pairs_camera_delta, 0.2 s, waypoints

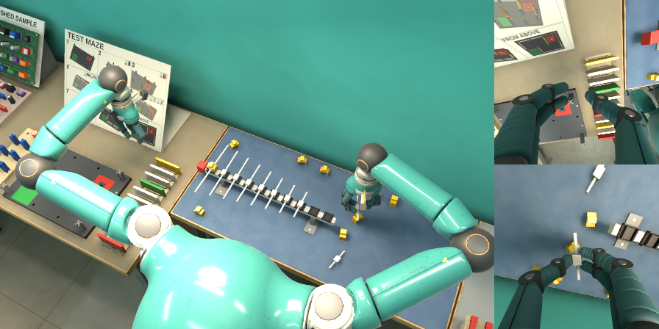R 311 116 1329, 5 57 82, -99 -9 13, 8, tips 0 -13 145, 12 13 147, -12 12 146. L -334 -86 1415, 4 57 82, 73 54 -42, 24, tips 0 21 145, 12 -20 146, -12 -20 147. Base. Camera 1262, -5 -57 -82

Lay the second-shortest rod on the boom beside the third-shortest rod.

R: position x=-59 y=-11 z=-4 rotation rx=+0.1 ry=+5.1 rz=+8.1 grip=-8 thumb thumb_x=+0 thumb_y=+8 thumb_z=-3 index index_x=+0 index_y=-6 index_z=-2 middle middle_x=+0 middle_y=-5 middle_z=-2 | L: position x=+0 y=+0 z=+0 grip=+1 thumb thumb_x=+0 thumb_y=-1 thumb_z=+0 index index_x=+0 index_y=+0 index_z=+0 middle middle_x=+0 middle_y=+0 middle_z=+0 | base forward=+0 left=+0 turn_left=+0.0
